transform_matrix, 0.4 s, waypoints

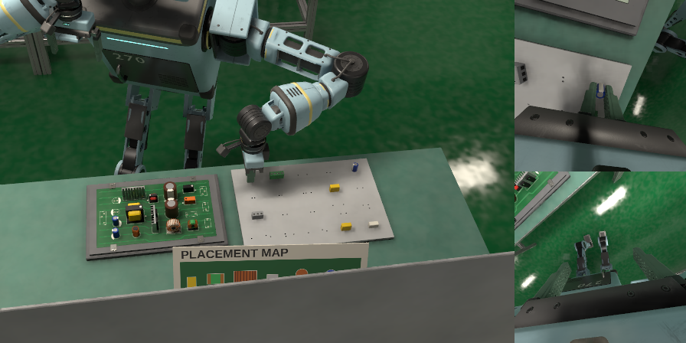R 269 -129 1149, 0 0 -100, 0 -100 0, 110. L 350 363 881, 0 0 -100, -94 -34 0, 14. Base. Camera 1500 529 2267, -64 -8 -76, -19 98 6
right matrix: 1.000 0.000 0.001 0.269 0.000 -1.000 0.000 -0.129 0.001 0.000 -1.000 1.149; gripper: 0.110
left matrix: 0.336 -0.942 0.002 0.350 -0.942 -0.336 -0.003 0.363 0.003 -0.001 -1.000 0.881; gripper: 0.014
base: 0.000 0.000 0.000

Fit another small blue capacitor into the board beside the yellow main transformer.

left matrix: 0.336 -0.942 0.001 0.354 -0.942 -0.336 -0.003 0.356 0.003 0.000 -1.000 0.912; gripper: 0.000
